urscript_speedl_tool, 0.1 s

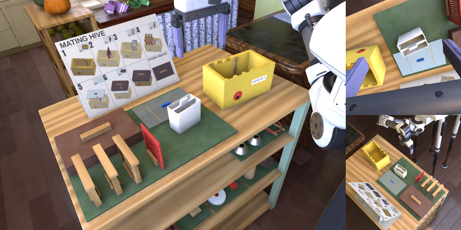R 47 259 567, 0 100 0, -89 0 -45, 110. Base. Camera 594, -6 64 76, 100 9 0

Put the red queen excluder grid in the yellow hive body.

speedl(in_tool([-0.004, 0.112, 0.080, 0.00, 0.00, -0.09]), a=5)
rq_move(93)
set_base([0.000, 0.000, 0.00])
